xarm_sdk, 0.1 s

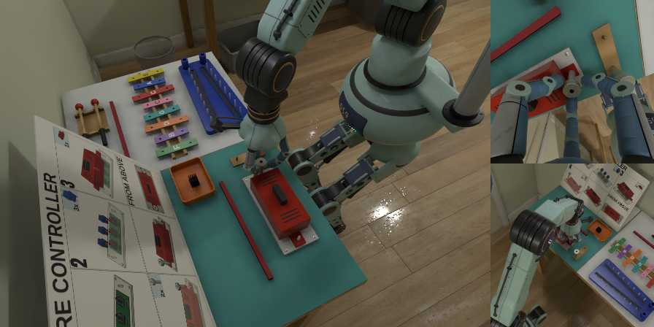R 411 179 868, 0 0 -100, -79 -62 0, 29, tips 0 -23 146, 19 11 146, -21 11 146. Camera 573 555 1420, -19 -56 -81, -94 33 -1
arm.set_servo_cartesian([411.1, 178.8, 868.4, -179.9, 0.0, -51.9])
arm.set_gripper_position(176)
arm.move_thumb(0.0, -22.6, 146.4)
arm.move_index(19.2, 11.3, 146.3)
arm.move_middle(-20.6, 10.9, 146.0)

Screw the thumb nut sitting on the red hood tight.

arm.set_servo_cartesian([411.3, 178.8, 868.5, -179.9, 0.0, -51.9])
arm.set_gripper_position(200)
arm.move_thumb(0.0, -24.5, 146.4)
arm.move_index(21.6, 12.5, 146.3)
arm.move_middle(-21.0, 11.4, 146.1)
